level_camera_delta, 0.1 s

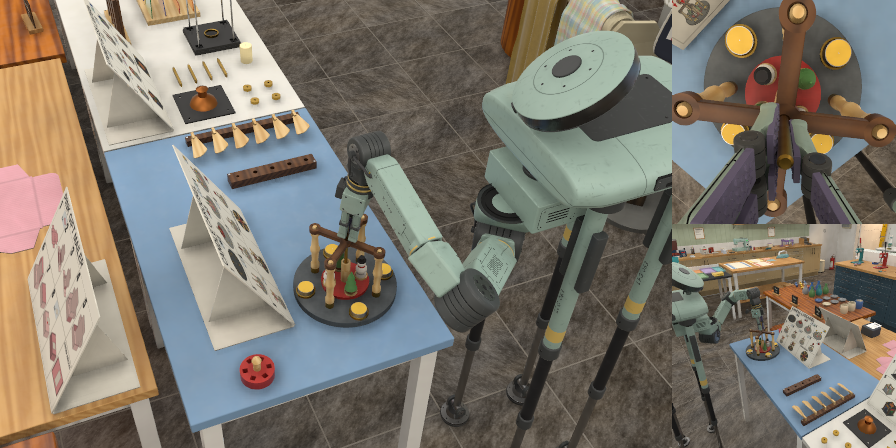R 60 1235 1255, -12 99 5, 34 -1 94, 7. Base. Camera 1430, 2 70 72, 100 -2 0

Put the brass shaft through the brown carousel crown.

R500501500500500500533 B500500500
